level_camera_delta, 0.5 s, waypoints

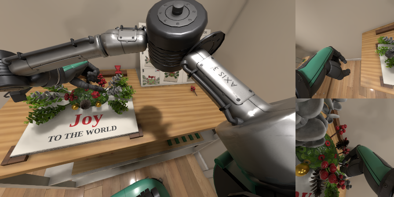R -160 276 309, 69 69 21, -21 -8 97, 3, tips 15 34 125, 16 60 126, 6 44 74, -10 41 65, -22 39 59. L -421 108 69, -7 100 6, 70 10 -70, 10, tips 15 -29 125, 16 -65 126, 6 -43 74, -10 -40 66, -22 -39 60. Base. Head -26 32. Camera 1162, 9 72 68, 99 -12 0

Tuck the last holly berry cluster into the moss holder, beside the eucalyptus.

R480440500500500500507t500495500i499505500m500500500l500500500 L500499499499500500499t500500500i500500500m500500500r500500499l500500500 B500500500 E501500
